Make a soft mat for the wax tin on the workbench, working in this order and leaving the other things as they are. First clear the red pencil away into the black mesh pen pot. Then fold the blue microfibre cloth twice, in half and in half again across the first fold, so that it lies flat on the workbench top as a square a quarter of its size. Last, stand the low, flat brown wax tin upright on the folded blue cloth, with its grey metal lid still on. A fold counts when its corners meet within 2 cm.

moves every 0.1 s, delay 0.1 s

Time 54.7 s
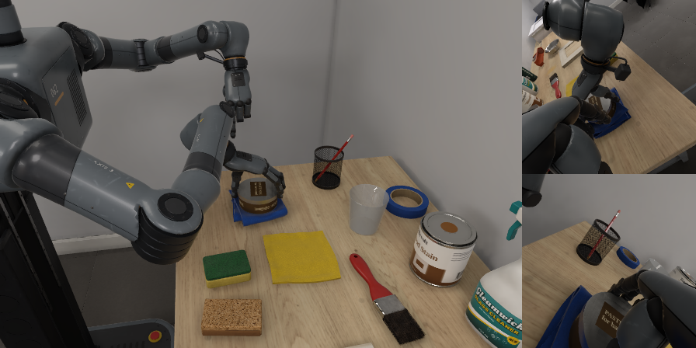C533 R497648456514599501599486508096t517488622i529606623m506608624r482603621e465597363 L483617498496598519477480595070t517513622i529395624m506456575r487460567e408589554

R501475497e511473498 Lt500484501i498515501
R504467488e511463489 Lt500488500i499513500
R507468476e504467477 L499501496t500489500i499511500
R511479461e493478463 L499505485498499500500t500495500i499505500r500500499
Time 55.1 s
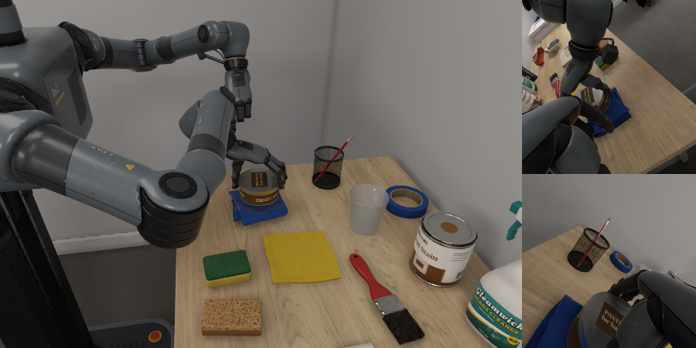C533 R498637453514599501599486508096t518488622i529606623m506607624r482602622e469586361 L483617498496598519477481595042t517494624i527415625m506456575r487460567e408589554

R513490451t499520504i498481504r501493501 L501511473497498499500t500497500
R514496447 L502517462496497499500t500499500i500502500
R515497448 L502519455495497498500t500493500i499508500m500500498r500500499
R515496449 L501520452494497498500t501487499i499514498m500500497r500500497
